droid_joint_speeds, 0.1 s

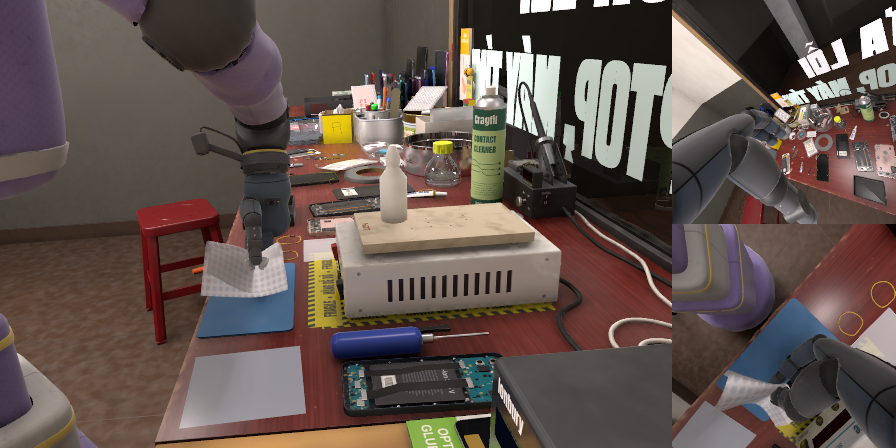R joints 37 36 -69 82 48 -93 0, 320 -302 50, -61 -61 -51, 36 36 -86, 0, tips 17 29 104, 26 38 106, 7 38 106. L joints 104 -4 -52 73 50 -115 59, 500 -28 636, 0 0 -100, -100 0 0, 83, tips 17 11 104, 26 -92 107, 7 -92 107. Torso joints 451. Camera -69 -799 315, 69 64 -34, 66 -75 -6

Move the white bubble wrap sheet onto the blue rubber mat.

[-0.05, 0.01, 0.09, 0.04, -0.03, 0.37, -0.08, 1.00, 0.000, 0.000, 0.000, 0.000, 0.000, 0.000, 0.000, 0.000, 0.000, 0.00, 0.00, 0.00, 0.00, 0.00, 0.00, 0.00, 0.00, 0.000, 0.000, 0.000, 0.000, 0.000, 0.000, 0.000, 0.000, 0.000, 0.000]
